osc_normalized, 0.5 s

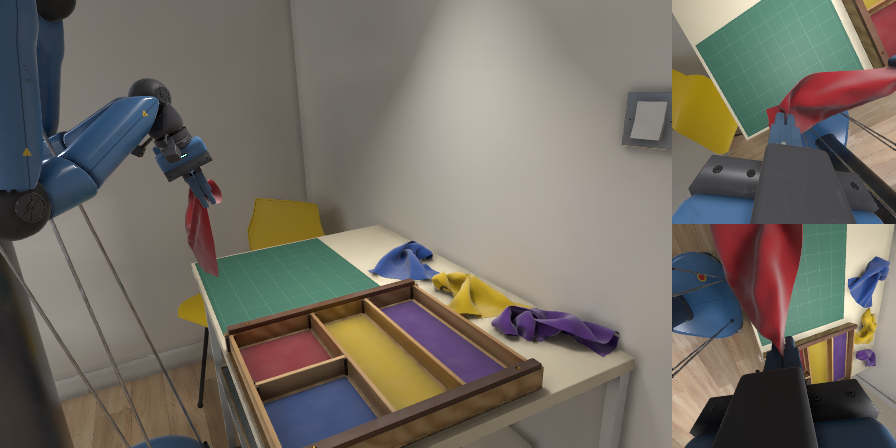R 312 -61 1061, 34 5 -94, 94 -1 34, 6. L 315 103 1062, 35 -13 -93, -62 -77 -13, 2. Base. Camera 195 -1021 1286, 37 88 -31, 91 -41 -7

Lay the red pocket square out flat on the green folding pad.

[-0.003, -0.002, -0.035, 0.004, 0.001, -0.004, 1.00, -0.002, 0.002, -0.037, 0.000, 0.000, 0.000, 0.92, 0.000, 0.000, 0.000]
